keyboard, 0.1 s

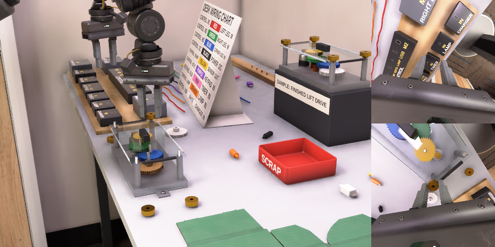R -96 378 1110, 0 100 0, -97 0 23, 25. L -240 319 1391, 0 100 0, -81 0 -59, 35. Base. Camera 1272, -1 35 94, 100 3 0

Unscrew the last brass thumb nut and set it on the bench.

R> q11 x4
